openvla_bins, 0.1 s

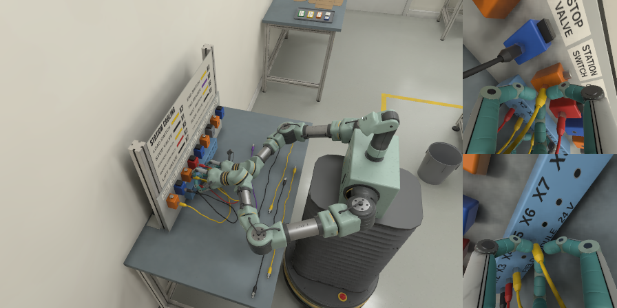R -117 80 1612, -88 3 47, 36 69 62, 18, tips 0 -20 132, 14 8 131, -13 7 131. L -166 110 1432, -88 3 48, -36 -70 -62, 18, tips 0 19 132, 14 -8 131, -14 -7 131. Base. Camera 1299, -3 -66 -75

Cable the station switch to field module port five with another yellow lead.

130 128 128 127 128 128 31 128 128 128 128 128 128 128 128 128 129 128 128 128 128 128 31 128 128 128 128 128 128 128 128 128 128 128 128
